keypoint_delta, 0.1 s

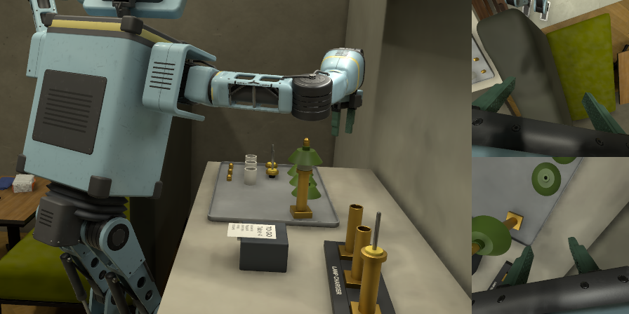R 332 312 1400, 0 100 0, 74 0 67, 58. L -375 170 1794, 0 100 0, -84 0 54, 110. Base. Camera 1382, 1 28 96, 100 -4 0

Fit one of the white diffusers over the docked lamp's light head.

R496504508501499500499499503 L500500500
